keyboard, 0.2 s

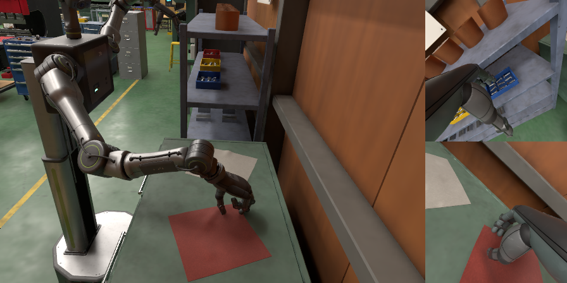R 92 609 690, 1 100 0, 98 -1 21, 39, tips 17 27 148, 28 84 149, 7 84 149, -12 48 79, -26 47 71. L -248 210 1699, 0 100 0, -100 0 2, 114, tips 18 13 147, 25 -124 148, 5 -125 149, -15 -125 145, -33 -123 122. Camera 1707, 2 47 88, 100 -5 0

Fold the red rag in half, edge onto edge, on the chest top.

R> d3 f1 w3 e4 x1 thumb 0 1 -1
